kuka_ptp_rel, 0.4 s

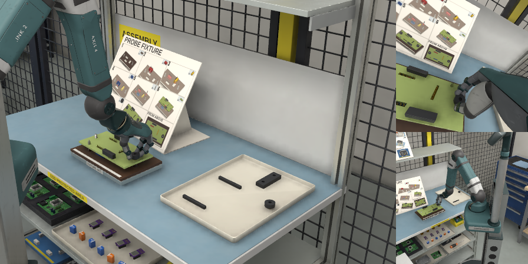R joints 41 36 134 -30 26, 426 -281 916, 25 13 -96, 48 -88 1, 16, tips 9 29 123, 24 58 125, 10 63 126. Torso joints 718. Base. Camera -907 -446 1608, 91 -1 -42, 0 -100 1

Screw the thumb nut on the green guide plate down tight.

PTP_REL {A1 0.18, A2 0.54, A3 0.89, A4 -2.61, A5 4.58}
GRIP(1.3)
SET_thumb({thumb_x 1.6, thumb_y 0.2, thumb_z -0.7})
SET_base({forward 0.0, left 0.0, turn_left -0.04})
